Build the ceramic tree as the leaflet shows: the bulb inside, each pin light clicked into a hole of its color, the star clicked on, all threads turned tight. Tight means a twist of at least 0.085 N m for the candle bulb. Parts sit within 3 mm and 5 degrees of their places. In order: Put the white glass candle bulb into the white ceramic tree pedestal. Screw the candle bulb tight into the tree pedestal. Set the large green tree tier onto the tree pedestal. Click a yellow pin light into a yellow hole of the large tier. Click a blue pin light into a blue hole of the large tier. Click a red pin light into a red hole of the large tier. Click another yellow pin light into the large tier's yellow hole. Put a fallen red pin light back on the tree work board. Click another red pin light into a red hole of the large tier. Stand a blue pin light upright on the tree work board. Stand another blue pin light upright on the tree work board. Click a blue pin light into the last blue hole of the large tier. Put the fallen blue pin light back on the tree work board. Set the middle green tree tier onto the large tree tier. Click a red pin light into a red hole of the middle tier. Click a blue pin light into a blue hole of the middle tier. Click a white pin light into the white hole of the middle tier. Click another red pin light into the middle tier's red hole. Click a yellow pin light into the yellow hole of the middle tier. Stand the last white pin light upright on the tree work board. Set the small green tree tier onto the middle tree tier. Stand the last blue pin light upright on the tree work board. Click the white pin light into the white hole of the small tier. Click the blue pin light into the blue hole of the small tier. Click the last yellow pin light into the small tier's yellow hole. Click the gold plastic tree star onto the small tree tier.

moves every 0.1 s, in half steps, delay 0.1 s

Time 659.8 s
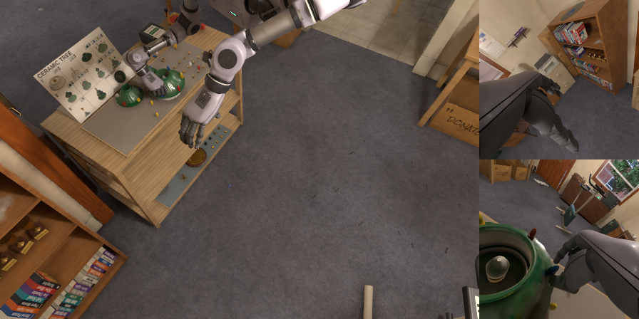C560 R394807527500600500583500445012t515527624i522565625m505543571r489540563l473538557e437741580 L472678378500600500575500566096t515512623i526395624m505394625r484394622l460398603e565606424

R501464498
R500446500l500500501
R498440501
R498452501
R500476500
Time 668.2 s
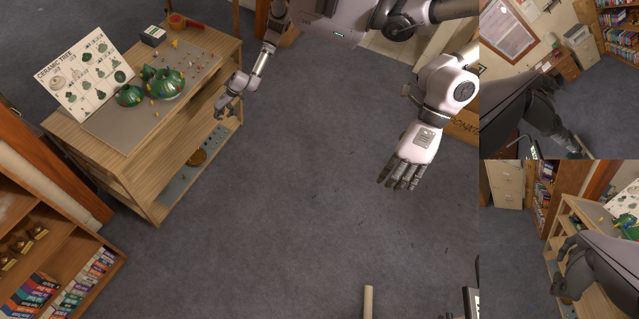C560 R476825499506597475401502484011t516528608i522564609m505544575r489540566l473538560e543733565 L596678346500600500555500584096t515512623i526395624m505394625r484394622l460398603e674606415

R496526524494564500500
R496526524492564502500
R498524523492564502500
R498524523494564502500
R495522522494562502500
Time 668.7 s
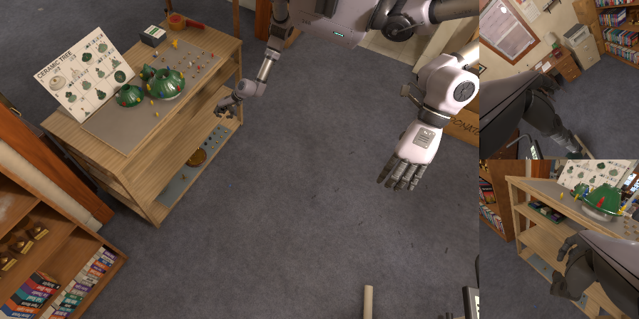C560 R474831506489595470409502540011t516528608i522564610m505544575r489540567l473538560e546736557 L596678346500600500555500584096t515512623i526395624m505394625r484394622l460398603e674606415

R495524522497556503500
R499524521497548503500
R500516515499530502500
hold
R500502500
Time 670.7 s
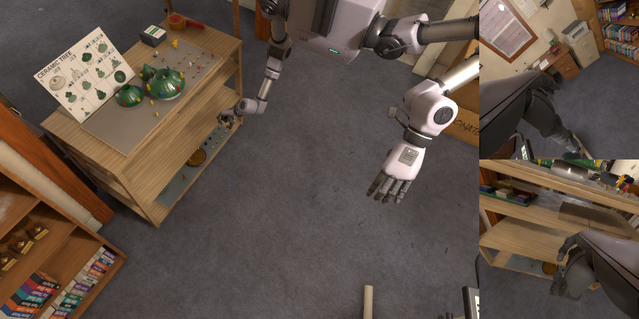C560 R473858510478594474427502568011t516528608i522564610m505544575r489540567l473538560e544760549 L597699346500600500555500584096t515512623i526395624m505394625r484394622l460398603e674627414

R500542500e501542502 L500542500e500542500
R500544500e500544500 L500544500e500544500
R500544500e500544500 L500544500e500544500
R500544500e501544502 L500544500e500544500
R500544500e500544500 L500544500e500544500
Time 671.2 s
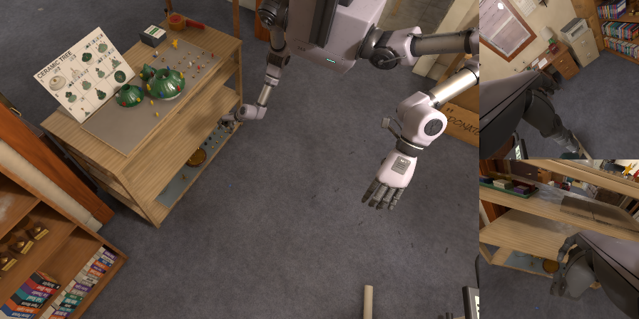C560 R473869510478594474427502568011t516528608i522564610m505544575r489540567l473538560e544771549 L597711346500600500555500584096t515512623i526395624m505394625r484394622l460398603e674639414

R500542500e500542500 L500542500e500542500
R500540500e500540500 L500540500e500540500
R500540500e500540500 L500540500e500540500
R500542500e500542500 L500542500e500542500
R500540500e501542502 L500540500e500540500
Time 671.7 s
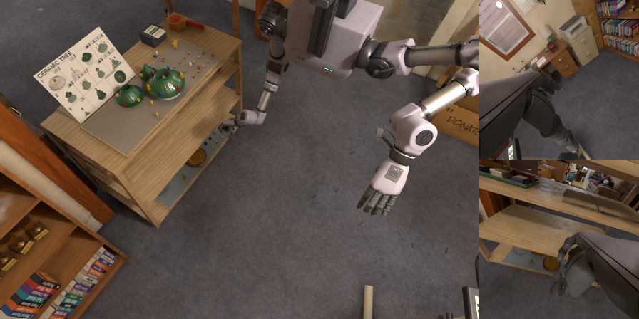C560 R473880510478594474427502568011t516528608i522564610m505544575r489540567l473538560e544782549 L597722346500600500555500584096t515512623i526395624m505394625r484394622l460398603e674650414

R500542500e501544502 L500542500e499542502
R500544500e500544500 L500544500e500544500
R500544500e500542500 L500542500e500544500
R500544500e500542500 L500544500e500544500
R500540500e501542502 L500542500e498542501
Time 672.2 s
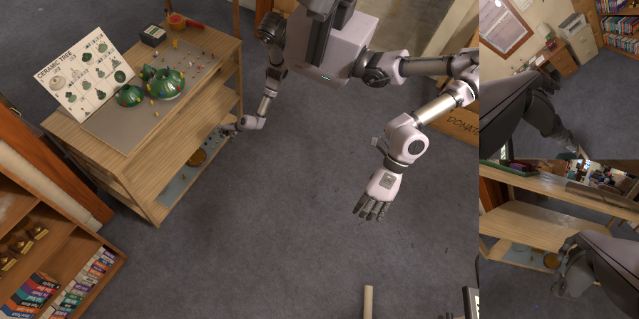C560 R473891510478594474427502568011t516528608i522564610m505544575r489540567l473538560e544793549 L597733346500600500555500584096t515512623i526395624m505394625r484394622l460398603e674661414

R500544500e500544500 L500544500e500544500
R500544500e500544500 L500544500e500544500
R500544500e500544500 L500544500e500544500
R500544500e500544500 L500544500e500544500
R500544500e501544502 L500544500e500544500
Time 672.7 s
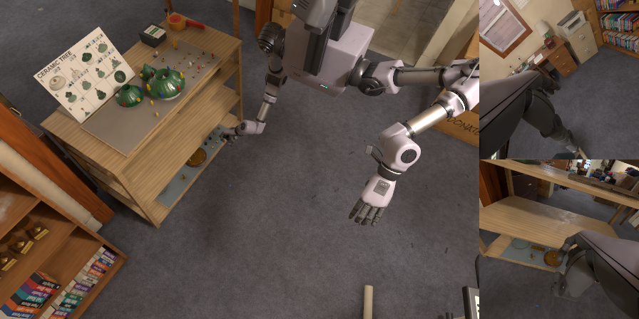C560 R473901510478594474427502568011t516528608i522564610m505544575r489540567l473538560e544802549 L597743346500600500555500584096t515512623i526395624m505394625r484394622l460398603e674670414

R500542500e501544502 L500542500e500542500
R500542500e501542502 L500540500e500542500
R500544500e500544500 L500544500e500544500
R500544500e500542500 L500544500e500544500
R500546500e500544500 L500546500e500544500
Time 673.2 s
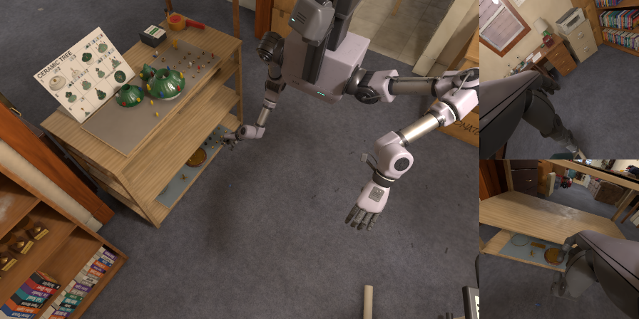C560 R473912510478594474427502568011t516528608i522564610m505544575r489540567l473538560e544814549 L597754346500600500555500584096t515512623i526395624m505394625r484394622l460398603e674681414

R500544500e500544500 L500544500e500544500
R500542500e500544500 L500544500e500544500
R500544500e500544500 L500544500e500544500
R500544500e500544500 L500544500e500544500
R500544500e500544500 L500542500e500542500
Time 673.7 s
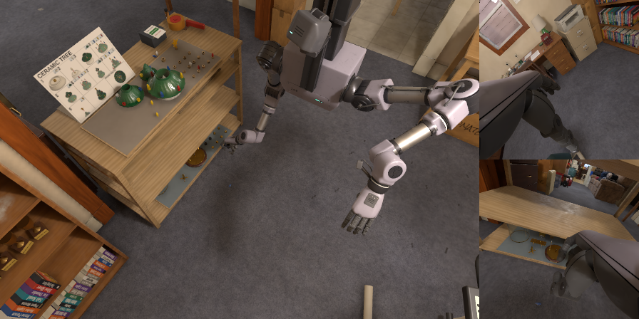C560 R473924510478594474427502568011t516528608i522564610m505544575r489540567l473538560e544825549 L597766346500600500555500584096t515512623i526395624m505394625r484394622l460398603e674693414

R500538500e502540501 L500538500e499538502
R500534500e503540505 L500534500e497534505
R500528500e506536507 L500528500e496528507
R502520501e503526505 L500520500e497520505
R502514499e501514502 L500514500e498514501
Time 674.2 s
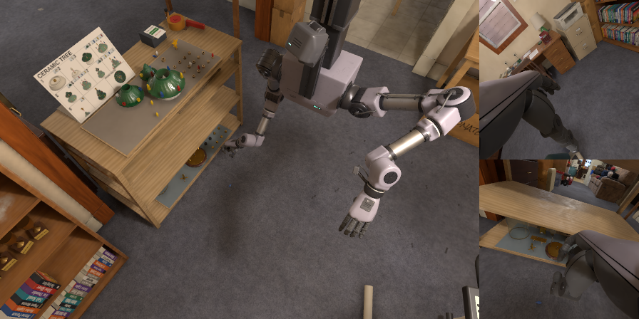C560 R473933510478594474427502568011t516528608i522564610m505544575r489540567l473538560e545836550 L596775346500600500555500584096t515512623i526395624m505394625r484394622l460398603e674702415

hold
hold
hold
hold
R500502500 L500502500
R500506500 L500506500
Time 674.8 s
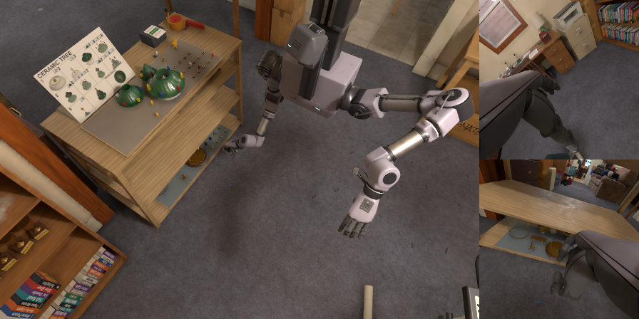C560 R474934510478594474427502568011t516528608i522564610m505544575r489540567l473538560e545837550 L596776346500600500555500584096t515512623i526395624m505394625r484394622l460398603e674704415

R498512501e500514500 L500514500e500514500
R498520501e501522502 L500522500e499522502
R500528500e501530502 L500526500e499528502
R500532500e500532500 L500530500e501532502
R502540499e500538500 L500538500e500540500
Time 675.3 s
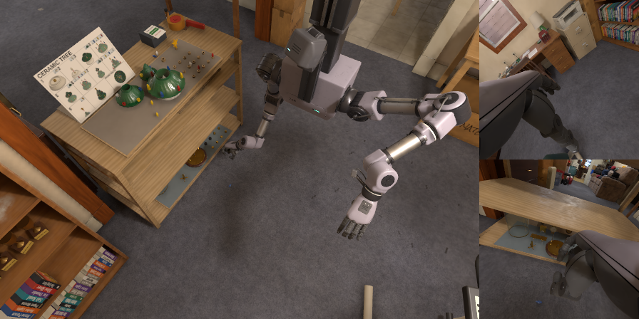C560 R473939510478594474427502568011t516528608i522564610m505544575r489540567l473538560e545841550 L596781346500600500555500584096t515512623i526395624m505394625r484394622l460398603e674708415

R500546500e499544498 L500546500e501546498
R500550500e497546497 L500552500e503552495
R500552500e497546495 L500554500e505554495
R500550500e497546497 L500552500e503552495
R500546500e500544500 L500544500e500544500
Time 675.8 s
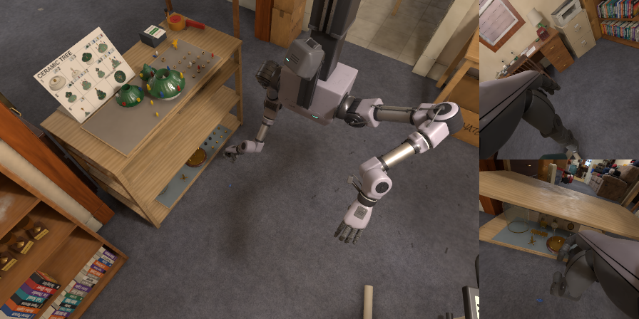C560 R473953510478594474427502568011t516528608i522564610m505544575r489540567l473538560e544855549 L597795346500600500555500584096t515512623i526395624m505394625r484394622l460398603e674723414

R500544500e500544500 L500544500e500544500
R500544500e500542500 L500542500e500544500
R500544500e500542500 L500544500e502544499
R500542500e501544502 L500542500e500542500
R500542500e501542502 L500542500e500542500
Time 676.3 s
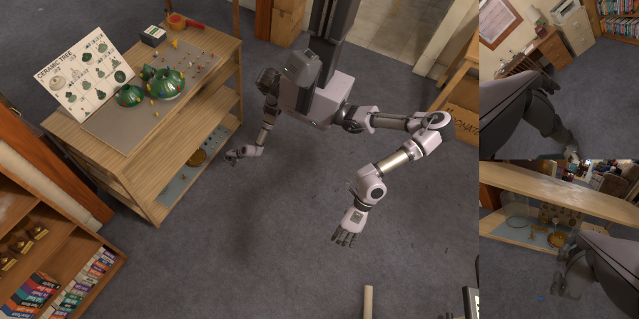C560 R473963510478594474427502568011t516528608i522564610m505544575r489540567l473538560e544864549 L597805346500600500555500584096t515512623i526395624m505394625r484394622l460398603e674732414

R500542500e501542502 L500542500e500542500
R500544500e500542500 L500544500e500544500
R500544500e501544502 L500544500e500544500
R500544500e500544500 L500546500e500544500
R500544500e500544500 L500544500e500544500
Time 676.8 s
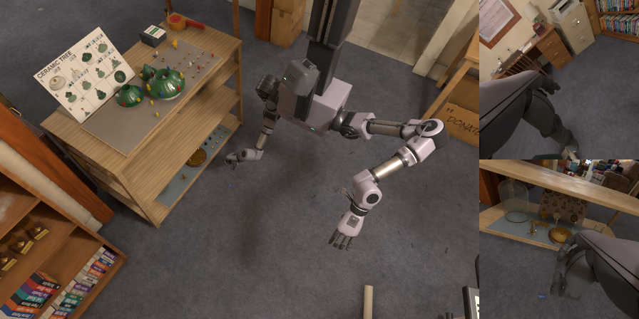C560 R473975510478594474427502568011t516528608i522564610m505544575r489540567l473538560e544877549 L597817346500600500555500584096t515512623i526395624m505394625r484394622l460398603e674745414

R500544500e500544500 L500542500e500542500
R500540500e501542502 L500540500e501540502
R500544500e500544500 L500544500e500544500
R500544500e500544500 L500544500e500544500
R500542500e500542500 L500542500e500542500
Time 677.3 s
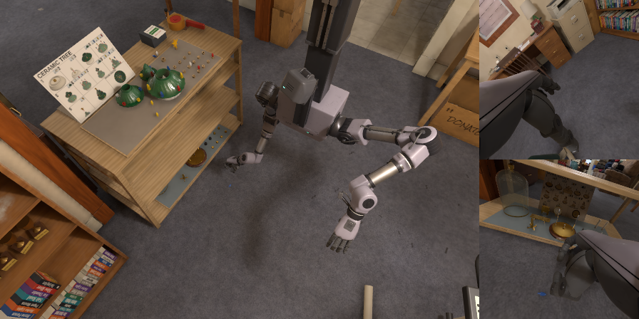C560 R473986510478594474427502568011t516528608i522564610m505544575r489540567l473538560e544887549 L597828346500600500555500584096t515512623i526395624m505394625r484394622l460398603e674754414

R500540500e501542502 L500540500e500542500
R500544500e500542500 L500544500e500544500
R500544500e500544500 L500544500e500544500
R500546500e500544500 L500546500e500546500
R500542500e501544502 L500542500e500542500
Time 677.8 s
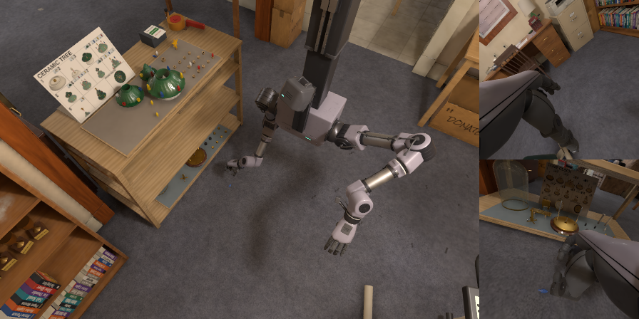C560 R473998510478594474427502568011t516528608i522564610m505544575r489540567l473538560e544900549 L597840346500600500555500584096t515512623i526395624m505394625r484394622l460398603e674768414

R500544500e500544500 L500544500e500544500
R500544500e500542500 L500542500e500542500
R500544500e500542500 L500544500e500544500
R500544500e500544500 L500544500e500544500
R500540500e501542502 L500542500e498542501
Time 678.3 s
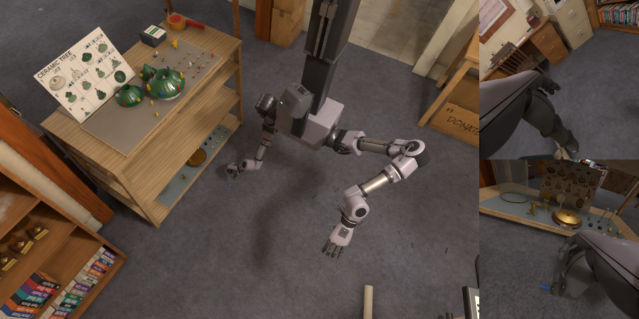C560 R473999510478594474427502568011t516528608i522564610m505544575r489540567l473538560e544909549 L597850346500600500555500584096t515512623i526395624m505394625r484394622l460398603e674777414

R500542500e500542500 L500542500e500542500
R500542500e501542502 L500540500e500542500
R500544500e500542500 L500544500e500544500
R500544500e500542500 L500544500e500544500
R500542500e500542500 L500544500e500542500
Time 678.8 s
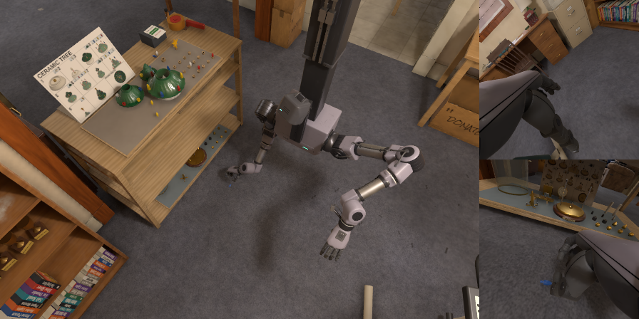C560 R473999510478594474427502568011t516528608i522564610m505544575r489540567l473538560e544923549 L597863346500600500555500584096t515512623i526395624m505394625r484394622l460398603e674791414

R500540500e501542502 L500542500e500542500
R500540500e501542502 L500540500e499540502
R500538500e503542503 L500536500e497536505
R500530500e506538507 L500528500e494530508
R502524501e503530505 L500524500e497524505
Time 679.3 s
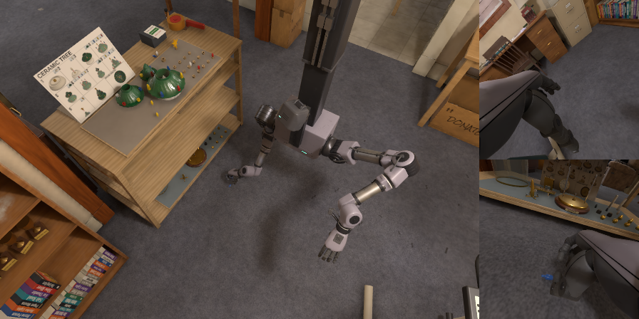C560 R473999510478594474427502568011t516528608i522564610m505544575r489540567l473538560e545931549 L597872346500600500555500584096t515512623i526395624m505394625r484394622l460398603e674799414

R500516500e502518501 L500516500e499516502
R500510500 L500510500
hold
hold
hold
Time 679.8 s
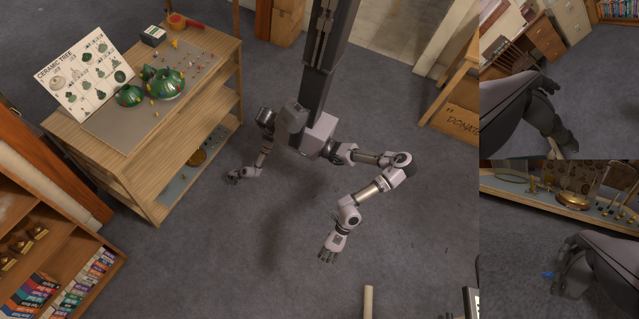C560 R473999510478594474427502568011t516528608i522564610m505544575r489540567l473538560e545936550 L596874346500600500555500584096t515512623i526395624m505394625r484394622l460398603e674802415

R500502500
hold
R498506499
R495518495500498500500
R492528494499496498500
R492530494499496498500
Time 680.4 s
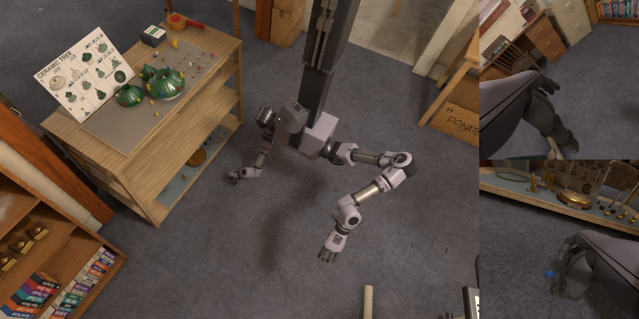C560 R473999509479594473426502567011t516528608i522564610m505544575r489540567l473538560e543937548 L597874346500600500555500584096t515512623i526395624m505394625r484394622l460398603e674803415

R492528494500496500500
R495528495
R497528495
R499524496
R498520499
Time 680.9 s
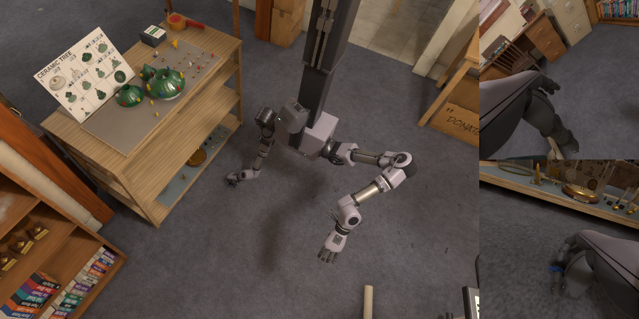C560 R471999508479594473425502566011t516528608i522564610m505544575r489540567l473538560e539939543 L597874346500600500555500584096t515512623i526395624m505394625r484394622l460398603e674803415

R498514499
R498510501
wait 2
Rt500501501i500499500
Rt500504501i500495500
hold
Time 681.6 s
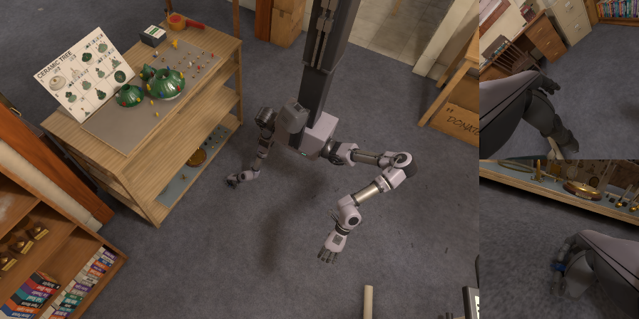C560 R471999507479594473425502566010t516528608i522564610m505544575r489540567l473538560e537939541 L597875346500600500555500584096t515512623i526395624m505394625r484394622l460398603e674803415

Ri499495500
Rt499503501i499495500
Ri499495500
Ri499495500
Rt500499500i500499499m500500499r500500499l500500499
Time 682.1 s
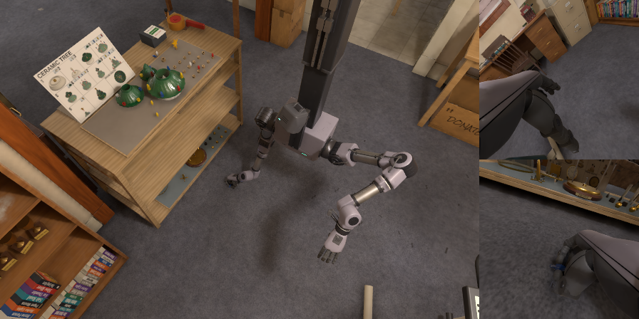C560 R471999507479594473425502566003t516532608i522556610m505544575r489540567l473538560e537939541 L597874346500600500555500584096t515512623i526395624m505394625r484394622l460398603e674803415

R501500502t500502499i500497498m500500497r500500497l500500498
R501498502l500500497
R502492501t500504499i500496498m500500497r500500497
R502488501i500498499m500500497r500500497l500500498 L500500500
R503486503m500500497r500500497l500500498
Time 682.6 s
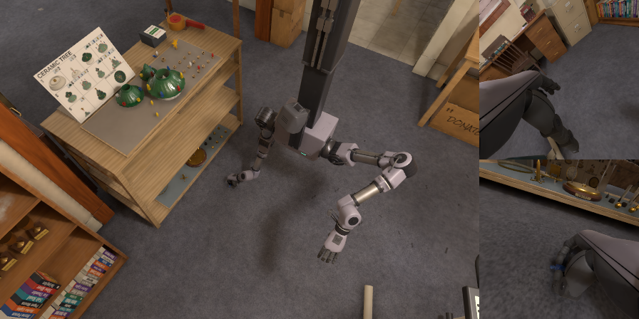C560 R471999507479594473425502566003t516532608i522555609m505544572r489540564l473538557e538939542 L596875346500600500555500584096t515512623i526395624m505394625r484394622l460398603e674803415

R503484503m500500497r500501498
R502484501l500501498
R503484503
R501484502
R501484502
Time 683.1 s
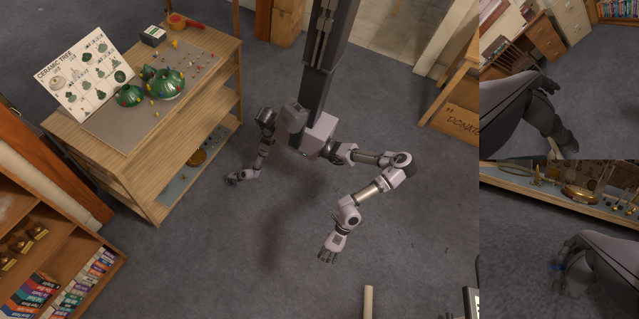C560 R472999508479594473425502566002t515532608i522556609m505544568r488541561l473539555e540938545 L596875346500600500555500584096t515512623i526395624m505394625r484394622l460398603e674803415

R501490502
hold
hold
R499500498
R499496498 L500496500
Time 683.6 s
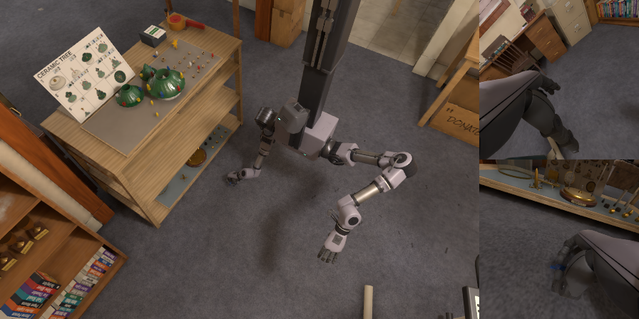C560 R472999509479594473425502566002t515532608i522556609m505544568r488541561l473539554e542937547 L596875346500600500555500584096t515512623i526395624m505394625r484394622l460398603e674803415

R500490500e501492502 L500492500e500492500
R501484502e501484502 L500484500e500484500
R500478500e498476501 L500478500e501478498
R500472500e498470501 L500470500e502470499
R499466498e498464501 L500464500e502464499
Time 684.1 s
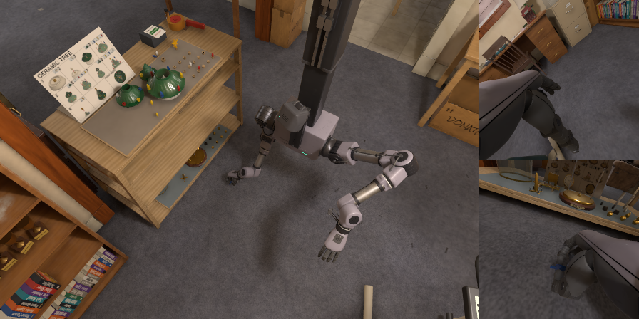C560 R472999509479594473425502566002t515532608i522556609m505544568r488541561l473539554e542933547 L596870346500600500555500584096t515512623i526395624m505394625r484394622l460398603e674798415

R500458500e501458502 L500458500e500458500
R500452500e503456503 L500452500e499452502
R500448500e504454507 L500448500e495448505
R500448500e503454505 L500448500e495448505
R500454500e501456504 L500454500e499454502
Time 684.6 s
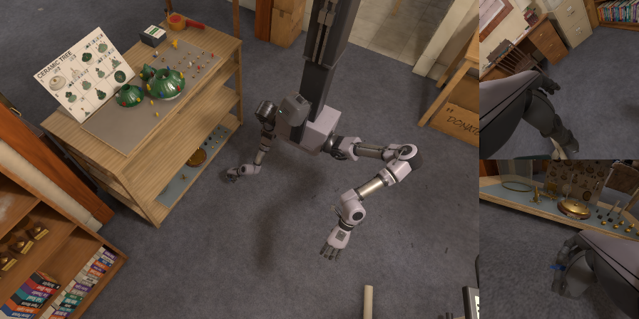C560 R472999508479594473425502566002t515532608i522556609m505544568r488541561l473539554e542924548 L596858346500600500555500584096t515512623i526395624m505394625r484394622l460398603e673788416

R500458500e501458502 L500458500e500458500
R500462500e498460501 L500462500e501462498
R500460500e500458500 L500460500e499460498
R500458500e501458502 L500458500e500458500
R500458500e501458502 L500458500e500458500
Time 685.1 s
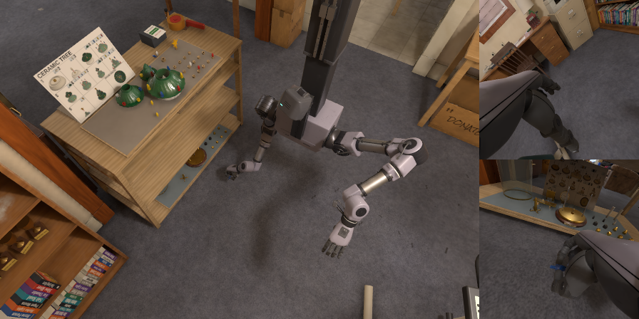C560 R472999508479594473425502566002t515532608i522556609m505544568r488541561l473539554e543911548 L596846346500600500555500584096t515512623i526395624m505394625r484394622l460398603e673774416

R500462500e500460500 L500462500e501460498
R500462500e498460499 L500462500e501462498
R500456500e501456502 L500456500e500456500
R500456500e501456502 L500456500e500456500
R500458500e500458500 L500458500e500458500
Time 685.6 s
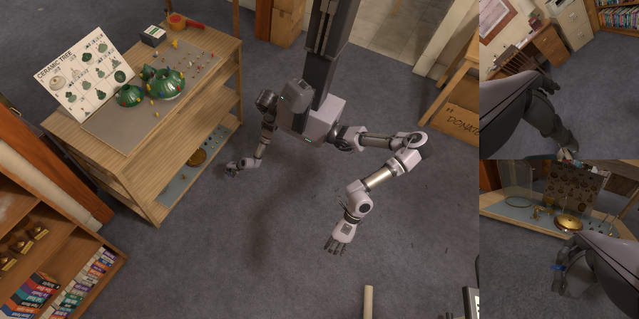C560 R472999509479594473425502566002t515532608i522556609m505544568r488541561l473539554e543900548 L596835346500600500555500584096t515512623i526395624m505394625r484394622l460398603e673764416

R500460500e498458501 L500462500e501460498
R500456500e501456502 L500456500e500456500
R500456500e501456502 L500454500e500456500
R500458500e500458500 L500458500e500458500
R500458500e500458500 L500460500e499458498
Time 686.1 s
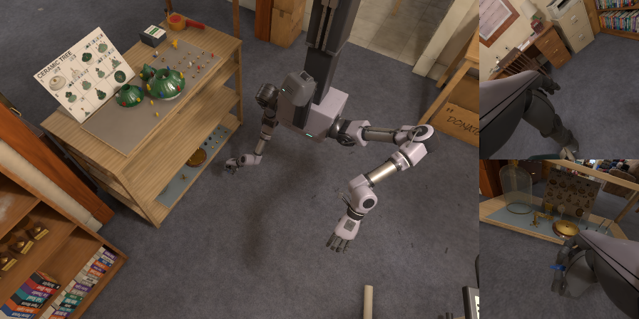C560 R472989509479594473425502566002t515532608i522556609m505544568r488541561l473539554e543891548 L596825346500600500555500584096t515512623i526395624m505394625r484394622l460398603e673755416

R500460500e500458500 L500460500e499460498
R500462500e500460500 L500460500e500460500
R500458500e500458500 L500458500e500458500
R500460500e500458500 L500460500e501460498
R500458500e500458500 L500458500e500458500
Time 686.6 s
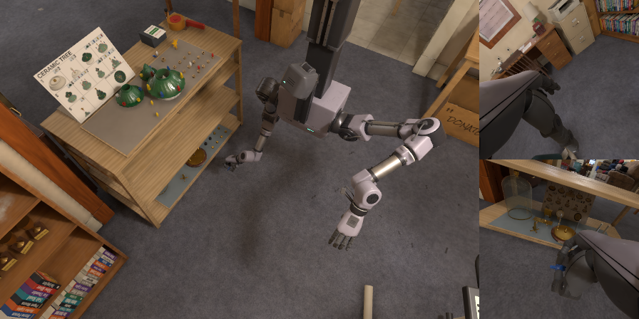C560 R472978509479594473425502566002t515532608i522556609m505544568r488541561l473539554e543880548 L596815346500600500555500584096t515512623i526395624m505394625r484394622l460398603e673744416

R499458498e500458500 L500458500e500458500
R500456500e501456502 L500454500e498454501
R500458500e500456500 L500458500e499458498
R500458500e500456500 L500458500e501458498
R500458500e500458500 L500460500e501460498
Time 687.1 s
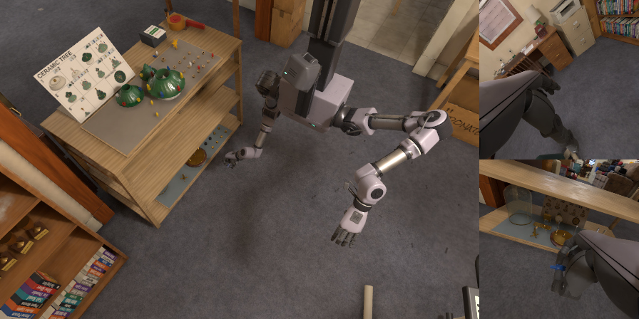C560 R472967508479594473425502566002t515532608i522556609m505544568r488541561l473539554e543869548 L596804346500600500555500584096t515512623i526395624m505394625r484394622l460398603e673733416

R500458500e500458500 L500458500e500458500
R500456500e501456502 L500456500e498456501
R500458500e500458500 L500458500e500458500
R500458500e500456500 L500458500e500458500
R500458500e501456502 L500458500e500458500
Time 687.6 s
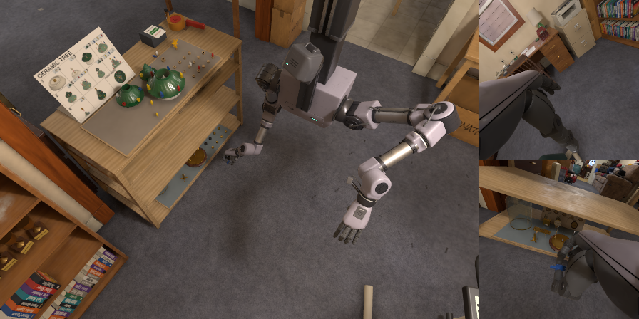C560 R472955508479594473425502566002t515532608i522556609m505544568r488541561l473539554e543856548 L596791346500600500555500584096t515512623i526395624m505394625r484394622l460398603e673720416

R500458500e501458502 L500458500e500458500
R500460500e500458500 L500458500e500460500
R500460500e500458500 L500460500e500460500
R500462500e498458501 L500462500e501462498
R500466500e497458497 L500466500e503464495
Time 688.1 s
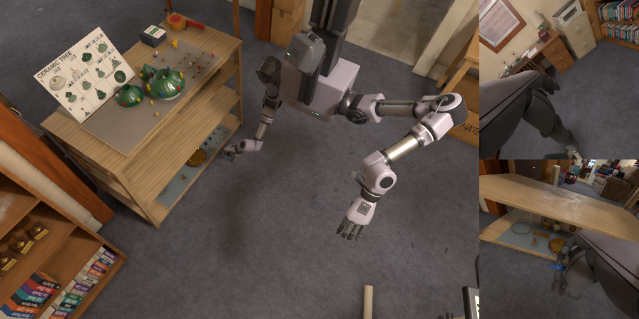C560 R472945508479594473425502566002t515532608i522556609m505544568r488541561l473539554e542847548 L596782346500600500555500584096t515512623i526395624m505394625r484394622l460398603e673711416

R500472500e494464493 L500472500e506472492
R500480500e497474497 L500480500e503480495
R500486500e498484501 L500486500e501486498
hold
hold
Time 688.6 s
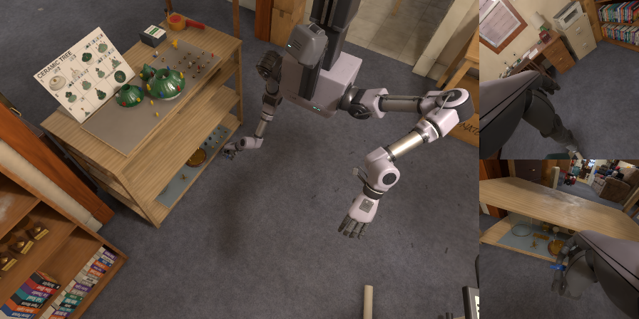C560 R472939509479594473425502566002t515532608i522556609m505544568r488541561l473539554e542839547 L596776346500600500555500584096t515512623i526395624m505394625r484394622l460398603e674704415

hold
R500496500
R500494500 L500494500
R500488500e501488502 L500486500e500486500
R500480500e498478501 L500478500e500478500
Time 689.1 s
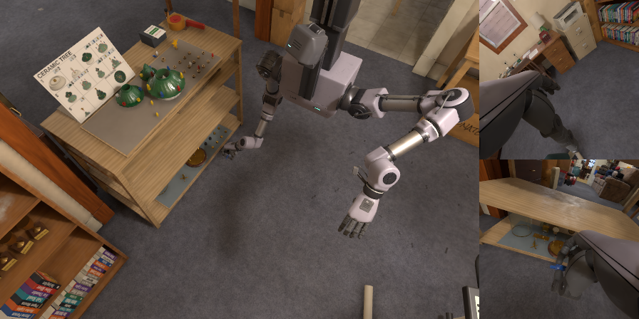C560 R472939508479594473425502566002t515532608i522556609m505544568r488541561l473539554e542839547 L596776346500600500555500584096t515512623i526395624m505394625r484394622l460398603e674704415

R500472500e498470499 L500472500e501472498
R500468500e498466501 L500468500e501468498
R500462500e500460500 L500462500e500462500
R500454500e501458504 L500456500e499456502
R500448500e504456507 L500450500e495450505
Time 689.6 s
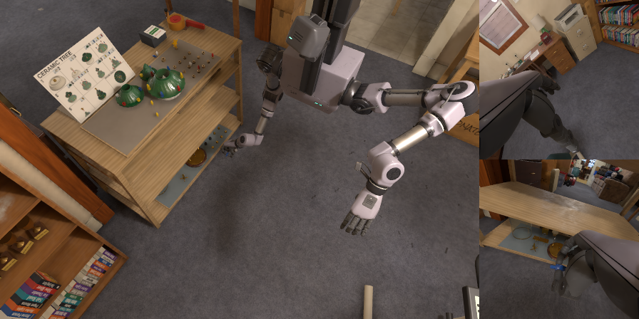C560 R472929508479594473425502566002t515532608i522556609m505544568r488541561l473539554e542829547 L596766346500600500555500584096t515512623i526395624m505394625r484394622l460398603e673694415

R500448500e504454507 L500446500e495448505
R500454500e501456504 L500452500e497452503
R500456500e501456502 L499454498e498454501
R500456500e501456502 L500456500e500456500
R500458500e501456502 L500458500e500458500
